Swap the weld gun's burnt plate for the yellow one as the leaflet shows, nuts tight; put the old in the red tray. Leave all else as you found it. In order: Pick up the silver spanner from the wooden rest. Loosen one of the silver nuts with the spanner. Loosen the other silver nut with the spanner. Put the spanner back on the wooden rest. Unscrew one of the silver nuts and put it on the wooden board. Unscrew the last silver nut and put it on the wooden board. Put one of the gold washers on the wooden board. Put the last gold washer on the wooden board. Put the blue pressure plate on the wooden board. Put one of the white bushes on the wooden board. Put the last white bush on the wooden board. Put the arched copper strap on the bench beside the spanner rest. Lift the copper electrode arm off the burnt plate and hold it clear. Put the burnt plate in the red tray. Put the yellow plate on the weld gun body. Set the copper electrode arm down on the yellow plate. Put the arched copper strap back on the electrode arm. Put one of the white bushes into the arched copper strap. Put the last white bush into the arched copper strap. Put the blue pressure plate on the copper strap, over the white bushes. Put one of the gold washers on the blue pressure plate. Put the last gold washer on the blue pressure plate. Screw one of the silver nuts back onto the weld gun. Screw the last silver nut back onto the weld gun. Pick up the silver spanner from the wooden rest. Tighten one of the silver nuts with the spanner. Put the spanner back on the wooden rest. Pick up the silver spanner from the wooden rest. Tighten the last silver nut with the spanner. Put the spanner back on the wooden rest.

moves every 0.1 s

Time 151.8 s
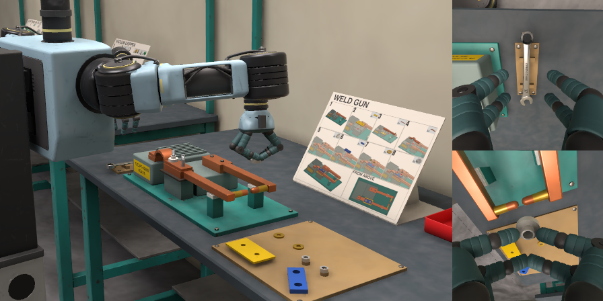C516 R522618620503599484597500522017t519484609i519517609m481506607r481495607e517552555 L421623737501600504447497585049t519533631i519468631m481468631r481533631e351555705

R562500444499514499500
R562500444499514499500
R562503445499514499500
R561509446500514500500
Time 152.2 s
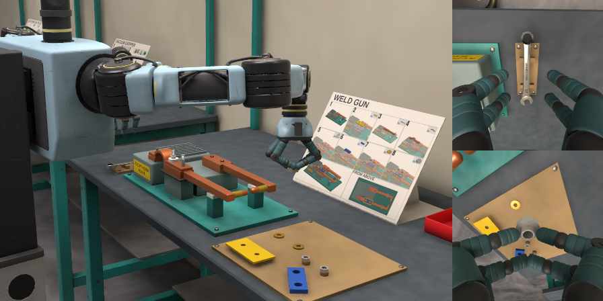C516 R543618602501599483600500506017t519484609i519517609m481506607r481495607e517553540 L421623736501600504447497585049t519533631i519468631m481468631r481533631e351555705

R555523451500512500500e498508483
R544542460500510499500
R530559472
R516572485499503499500
